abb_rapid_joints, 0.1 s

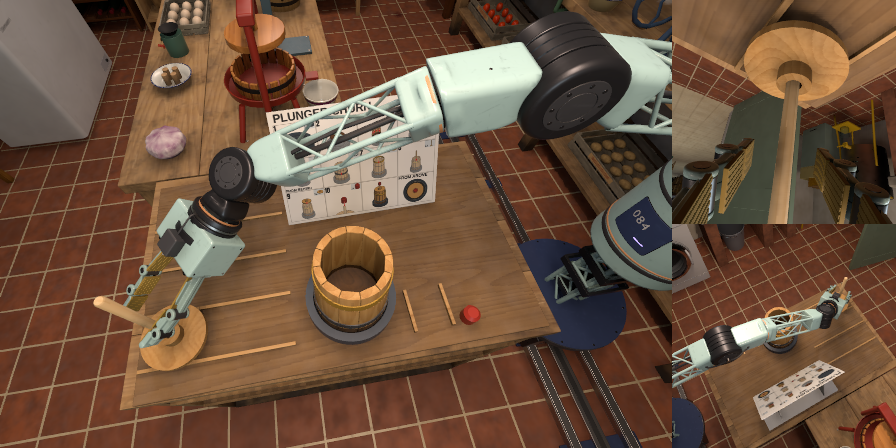R joints 3 74 39 65 33 -82, 1355 86 993, 71 45 -54, -53 85 0, 72. Torso joints 155. Camera 1009 291 1593, -6 -50 -86, -99 16 -2
MoveAbsJ [3.5,73.8,39.3,64.5,33.0,-81.6], vmax, fine, tool0;
g_MoveTo 72.4;
Set_torso [155.0];

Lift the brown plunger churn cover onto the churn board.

MoveAbsJ [3.2,77.1,36.4,63.0,32.4,-80.3], vmax, fine, tool0;
